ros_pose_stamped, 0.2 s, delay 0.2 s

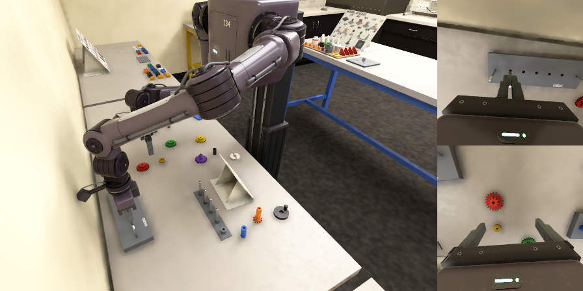R 424 -129 82, 0 0 -100, 0 -100 0, 110. L 575 199 81, 0 0 -100, 0 -100 0, 7. Base. Camera 574 739 699, -40 -69 -60, -87 50 0
right_pose: {position: {x: 0.4245, y: -0.1287, z: 0.0815}, orientation: {x: 1.000, y: 0.000, z: -0.001, w: 0.001}}
right_gripper: {position: 0.1100}
left_pose: {position: {x: 0.5753, y: 0.1987, z: 0.0815}, orientation: {x: -1.000, y: -0.001, z: 0.001, w: 0.000}}
left_gripper: {position: 0.0068}
base: {forward: 0.0000, left: 0.0000, turn_left: 0.000}

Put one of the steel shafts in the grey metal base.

right_pose: {position: {x: 0.4246, y: -0.1286, z: 0.0815}, orientation: {x: 1.000, y: 0.000, z: -0.001, w: 0.001}}
left_pose: {position: {x: 0.5749, y: 0.1990, z: 0.0729}, orientation: {x: -1.000, y: 0.000, z: 0.001, w: 0.000}}
left_gripper: {position: 0.0000}
base: {forward: 0.0001, left: 0.0000, turn_left: 0.000}
